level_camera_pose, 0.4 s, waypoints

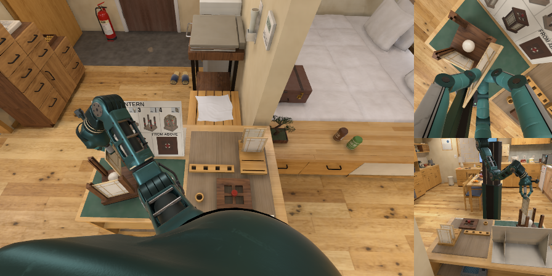R -355 619 377, -12 98 13, 96 8 27, 1, tips 0 -12 153, 6 4 151, -6 4 152. Base. Camera 946, 0 83 56, 100 0 0
R411655344488598513596508527001t500500500i500500500m500500500 B500500500

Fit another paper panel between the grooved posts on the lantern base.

R411678344488598513596508527000t500512494i490494494m511494493
